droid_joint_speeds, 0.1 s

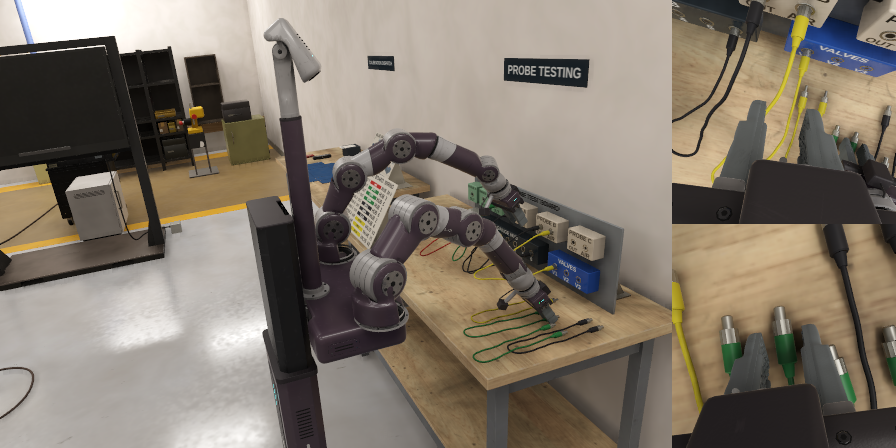R joints -15 45 57 38 -54 13 70, 630 -74 18, 55 -4 -83, -7 -100 0, 28. L joints -13 24 29 65 -20 31 33, 639 98 270, 54 6 -84, 11 -99 0, 28. Torso joints 741. Base. Camera -271 -1154 867, 23 91 -35, 95 -28 -10

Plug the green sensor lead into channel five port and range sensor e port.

[0.00, 0.01, -0.01, 0.00, 0.00, 0.00, 0.00, 1.00, 0.00, 0.01, 0.00, -0.01, 0.00, 0.00, 0.00, 0.70, 0.000, 0.000, 0.000, 0.00]
